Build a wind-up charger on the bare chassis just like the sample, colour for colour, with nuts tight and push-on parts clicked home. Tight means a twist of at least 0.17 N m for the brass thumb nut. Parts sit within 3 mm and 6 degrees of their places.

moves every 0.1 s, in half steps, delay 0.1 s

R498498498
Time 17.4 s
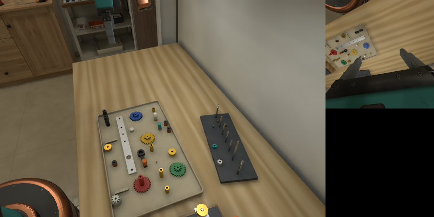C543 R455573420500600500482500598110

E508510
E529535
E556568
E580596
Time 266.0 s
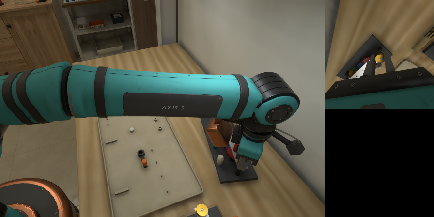C543 R550627328500600500455500411023

hold
R498496501500508500500
R498496501500544500500
R498496501500586500500
R498496501500618500500
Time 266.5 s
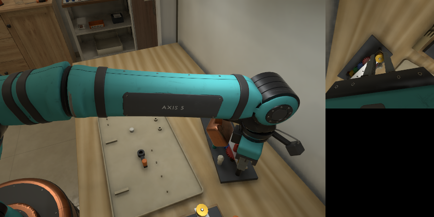C543 R550627328500600500450500413022

R498496501500634500500
R499498501500640500500
R497498501500642500500
R497498501500642500500
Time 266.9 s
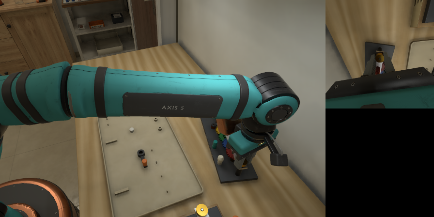C543 R550628328500600500407500464022

R498498502500642500500
R498498502500642500500
R498498500500642500500
R498498501500642500500
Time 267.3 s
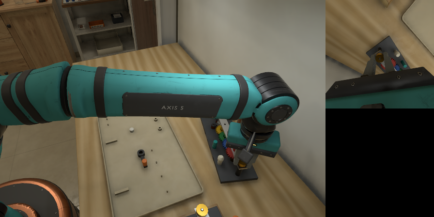C543 R550628328500600500413500549022

R498498501500644500500
R499498501500644500500
R499496502500644500500
R499496502500642500500
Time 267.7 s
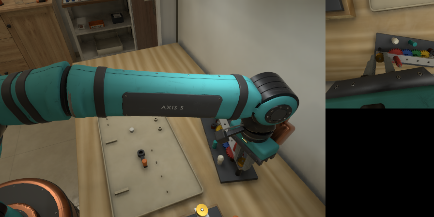C543 R550628328500600500464500593022

R500496500500642500500
R500496500500642500500
R500496500500642500500
R500496500500642500500
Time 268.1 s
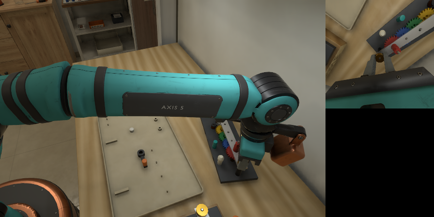C543 R550628329500600500541500591022

R500496500500642500500
R500496500500642500500
R500496500500642500500
R501496498500644500500
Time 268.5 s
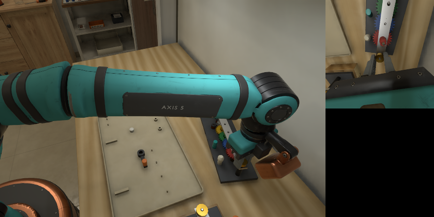C543 R550628329500600500593500536022

R500496498500644500500
R500496498500644500500
R500496498500642500500
R499496498500642500500
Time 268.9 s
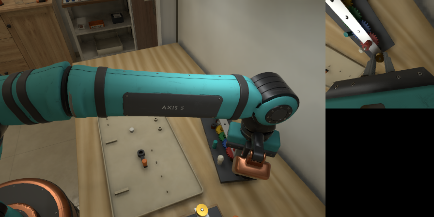C543 R550628329500600500591500459022

R499498498500634500500
R499498499500598500500
R498498499500558500500
hold
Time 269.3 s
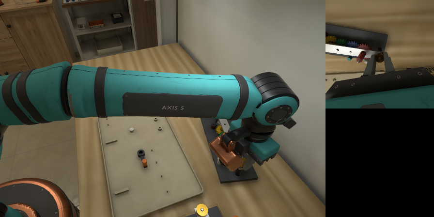C543 R550628329500600500541500409022

hold
hold
hold
R498498499500500500515
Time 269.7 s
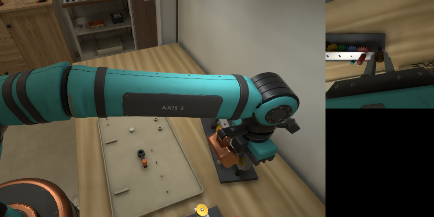C543 R550628328500600500531500405022

R498498499500500500509
hold
R497496501
R497496501500492500500
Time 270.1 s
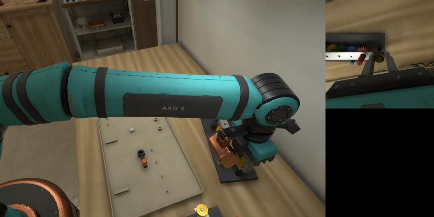C543 R550628328500600500531500405031

R497496501500454500500
R497498501500410500500
R497498501500378500500
R498498499498362499500
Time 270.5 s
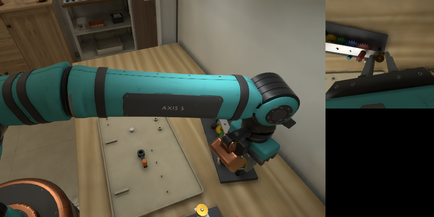C543 R550628328500600500556500417031

R498496499498356499500
R497496500499354498500
R498496501500354500500
R498498501500354500500
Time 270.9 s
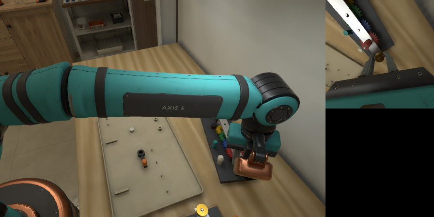C543 R550628328500600500598500481031

R498498500500352500500
R498498500500352500500
R498496499500352500500
R497496501501354498500
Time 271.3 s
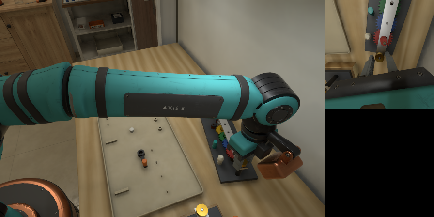C543 R550628328500600500581500558031

R497496500501354499500
R497496500502354499500
R497496499500354500500
R498498500500354500500
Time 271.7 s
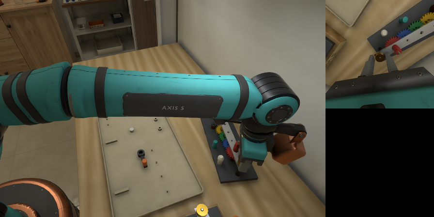C543 R550628328500600500514500599031

R498498502500354500500
R498498502500352500500
R499496502500352500500
R500496500500352500500
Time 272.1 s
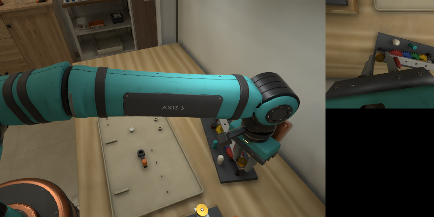C543 R550628328500600500430500572031

R500496500500354500500
R498498501500354500500
R496498502500354500500
R496496501500354500500
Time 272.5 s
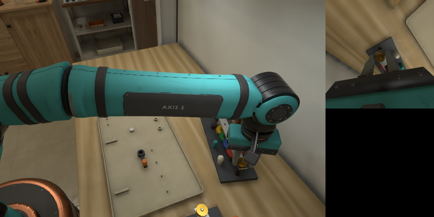C543 R550628328500600499400500509031

R498496500500354500500
R498496500500356502500
R498498499499374502500
R498498499500396500500
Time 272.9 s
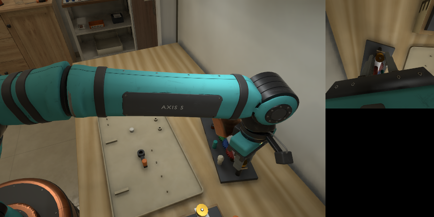C543 R550627328500600500424500435031

R497498500500432500500
R498496501500460500500
hold
hold
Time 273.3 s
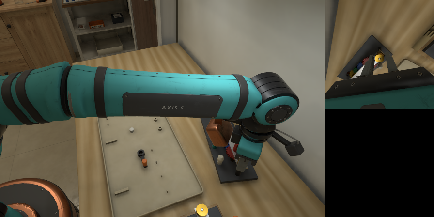C543 R550628328500600500454500411031

hold
R497498499500500500469
hold
hold
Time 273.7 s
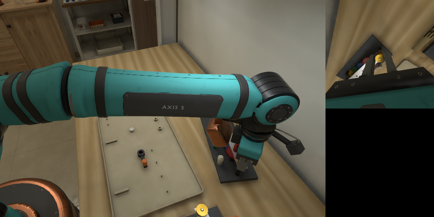C543 R550628328500600500455500411023

hold
R498498501500508500500
R498498501500544500500
R497498499500584500500
R497498499500616500500
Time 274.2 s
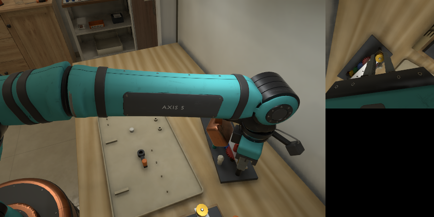C543 R550628328500600500450500413022

R497498500500632500500
R499498499500638500500
R498498499500640500500
R498498499500640500500
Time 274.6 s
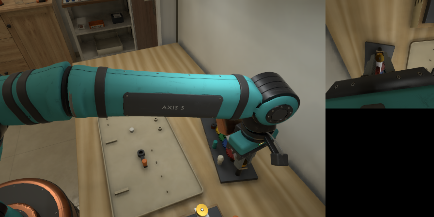C543 R550628328500600500407500463022

R500498500500640500500
R500498500500640500500
R500498500500640500500
R499498503500640500500
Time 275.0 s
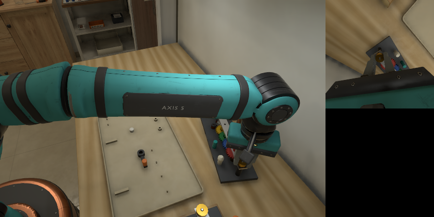C543 R550628328499600500412499547022

R499498503500640500500
R499498501500640500500
R500498500500640500500
R500498500500640500500
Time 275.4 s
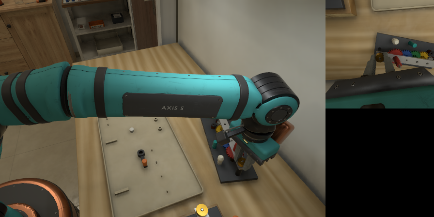C543 R550628328500600500461499592022

R500498500500640500500
R500498500500640500500
R500498500500640500500
R500498500500640500500
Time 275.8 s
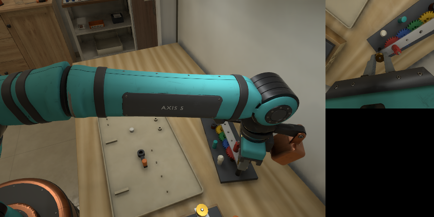C543 R550628328500600501536499593022

R500498500500642500500
R500498500500642500500
R500498497500640500500
R501498498500640500500
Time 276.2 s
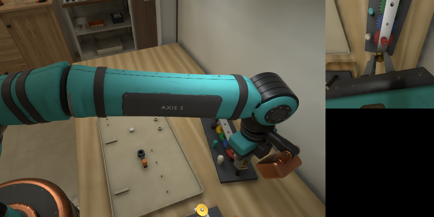C543 R550628329500600501591500541022

R500498498500640500500
R500498500500640500500
R498498500500634500500
R498498501500600500500
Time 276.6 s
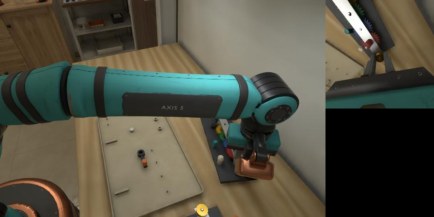C543 R550628328500600500591500458022

hold
hold
R499498499500510500500
hold
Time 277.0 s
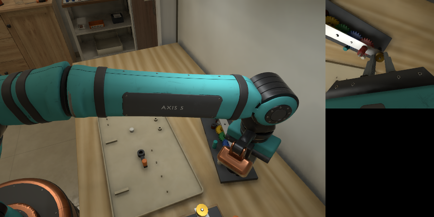C543 R550628328500600500573500431024

hold
R499498499500542500500
R497498500500574500500
R499498501500572500500
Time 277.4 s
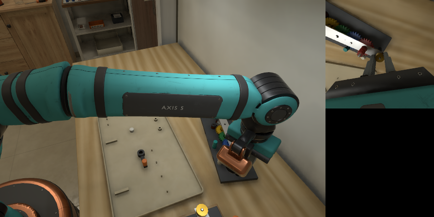C543 R550628328500600500569500428024

R499498502500546500500
R500498500500520500500
R498498499
hold
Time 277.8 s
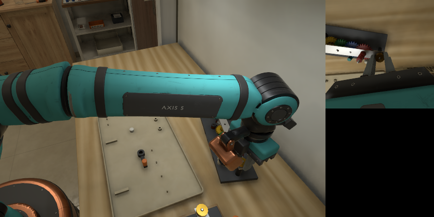C543 R550628328500600500544500410024

hold
R498498499500500500514
R498498499500500500507
hold
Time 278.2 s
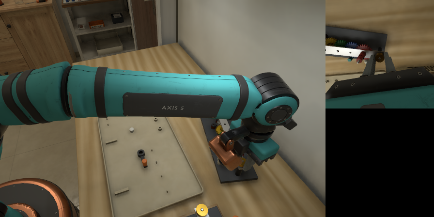C543 R550628328500600500543500410036

hold
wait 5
R496496503
hold
hold
